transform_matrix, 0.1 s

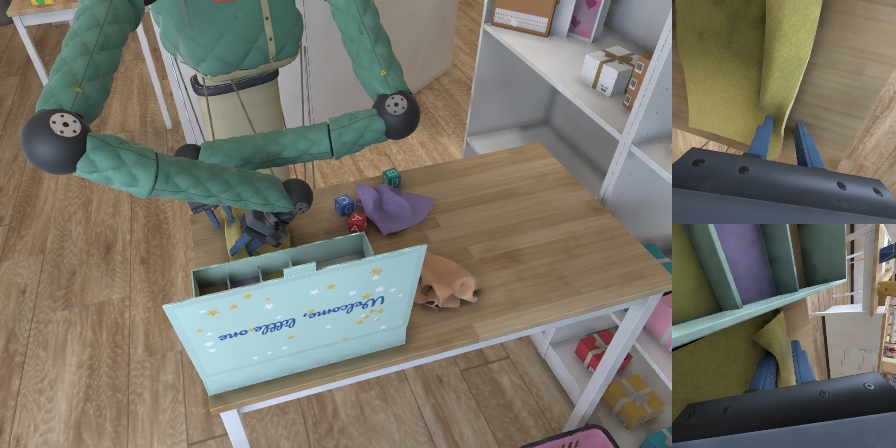R 556 -215 28, -12 -73 -67, -11 -66 74, 22. L 411 -216 17, 3 19 -98, -15 -97 -19, 30. Base. Camera 1492 -335 962, -67 28 -68, 42 91 -4
right matrix: 0.988 -0.105 -0.116 0.556 -0.157 -0.663 -0.732 -0.215 0.000 0.741 -0.672 0.028; gripper: 0.022
left matrix: 0.988 -0.151 0.028 0.411 -0.154 -0.969 0.191 -0.216 -0.002 -0.193 -0.981 0.017; gripper: 0.030
base: 0.000 0.000 0.000

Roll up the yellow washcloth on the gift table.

right matrix: 0.988 -0.107 -0.114 0.557 -0.157 -0.687 -0.710 -0.205 -0.003 0.719 -0.695 0.030
left matrix: 0.988 -0.151 0.025 0.411 -0.153 -0.970 0.188 -0.215 -0.004 -0.189 -0.982 0.015
